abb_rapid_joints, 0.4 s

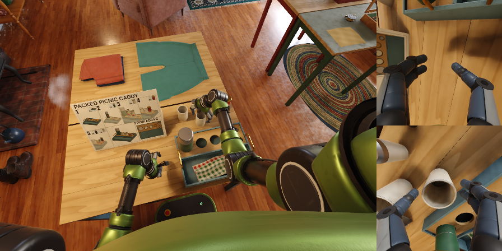R joints 5 12 74 34 -64 118, 584 -210 858, 0 0 -100, -67 -74 0, 81, tips 0 -50 145, 12 48 147, -12 48 147. L joints -20 -17 106 15 -97 16, 369 75 858, 45 -22 -87, -89 -4 -45, 48, tips 0 33 146, 12 -31 147, -12 -32 147. Torso joints 757. Base. Camera 95 -15 1744, 45 -11 -89, -23 -97 0
T_ROB_R: MoveAbsJ [5.1,12.4,74.1,34.4,-64.2,118.0], vmax, fine, tool0;
T_ROB_R: g_MoveTo 81.5;
T_ROB_R: Set_thumb [0.0,-50.3,145.1];
T_ROB_R: Set_index [11.5,48.1,146.7];
T_ROB_R: Set_middle [-11.5,48.5,146.7];
T_ROB_L: MoveAbsJ [-20.4,-17.0,105.7,15.4,-97.2,16.3], vmax, fine, tool0;
T_ROB_L: g_MoveTo 47.7;
T_ROB_L: Set_thumb [0.0,33.1,145.7];
T_ROB_L: Set_index [11.5,-31.5,146.7];
T_ROB_L: Set_middle [-11.5,-32.0,146.7];
Set_torso [757.4];
Set_base [0.0,0.0,0.0];

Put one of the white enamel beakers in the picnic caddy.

T_ROB_R: MoveAbsJ [5.1,12.4,73.7,34.6,-63.8,117.6], vmax, fine, tool0;
T_ROB_R: g_MoveTo 71.3;
T_ROB_R: Set_thumb [0.0,-44.3,145.1];
T_ROB_R: Set_index [11.5,43.1,146.7];
T_ROB_R: Set_middle [-11.5,43.5,146.7];
T_ROB_L: Set_thumb [0.0,32.9,145.7];
T_ROB_L: Set_index [11.5,-31.6,146.7];
T_ROB_L: Set_middle [-11.5,-31.8,147.0];
Set_base [-0.1,-0.1,0.0];
